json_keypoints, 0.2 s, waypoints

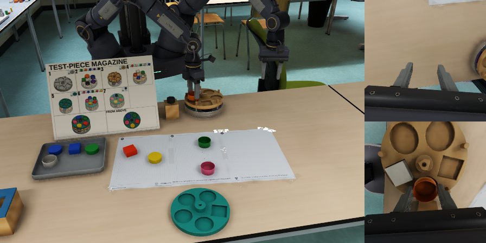R 352 187 88, 0 0 -100, 97 23 0, 48. L 450 491 170, -1 0 -100, -35 -94 0, 49. Base. Camera 1547 -141 722, -83 19 -53, 24 97 -3
{"right": {"points": [351.6, 186.8, 208.2, 318.9, 179.3, 88.1, 384.9, 194.7, 88.3]}, "left": {"points": [451.1, 491.6, 290.1, 438.4, 458.7, 170.2, 462.4, 523.9, 169.9]}, "base": [0.0, 0.0, 0.000]}

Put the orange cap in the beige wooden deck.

{"right": {"points": [351.7, 186.7, 204.2, 320.2, 179.5, 84.1, 383.6, 194.6, 84.2]}, "left": {"points": [450.8, 491.1, 290.4, 438.2, 458.3, 170.6, 462.2, 523.5, 170.3]}}
